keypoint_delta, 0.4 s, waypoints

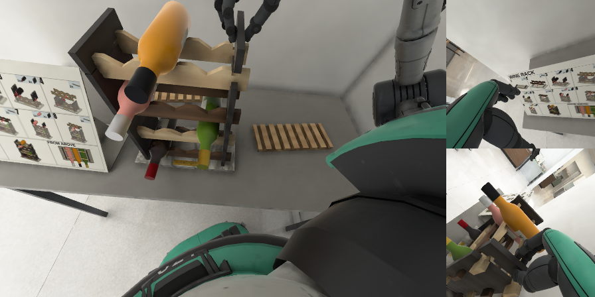R 37 117 305, -10 97 20, -99 -11 4, 8, tips 14 35 124, 23 58 126, 6 58 125, -10 43 56, -22 42 51. L -508 75 141, 0 100 0, 45 0 -89, 96, tips 15 12 123, 21 -106 124, 4 -106 125, -13 -107 122, -28 -104 102. Base. Head -27 50. Camera 500, 6 84 54, 100 -7 0

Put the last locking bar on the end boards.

R498516500494500502509502501t501510497i499495499m500495498r500500500l501500500 L500500500 B500500500 E501500
